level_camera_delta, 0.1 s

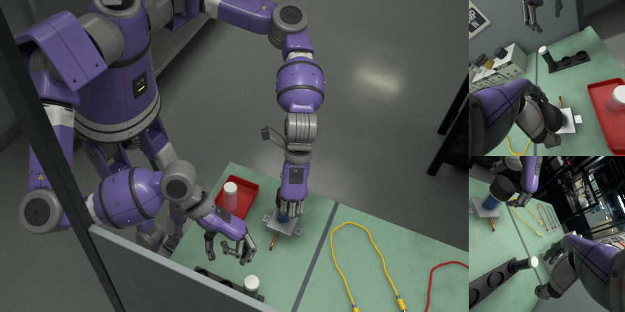R -2 924 471, -3 91 -40, 100 0 -7, 53, tips 15 12 124, 24 81 126, 6 81 125, -10 40 66. L 148 988 675, 1 96 26, 5 -26 96, 70, tips 15 -4 124, 21 -89 125, 4 -89 125, -12 -89 122. Base. Camera 1137, 1 77 64, 100 -1 0

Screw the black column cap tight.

R500500500500500500501t500500500i500500500m500500500r500500500 L501500498500445500499t500500500i500500500m500500500r500500500 B500500500
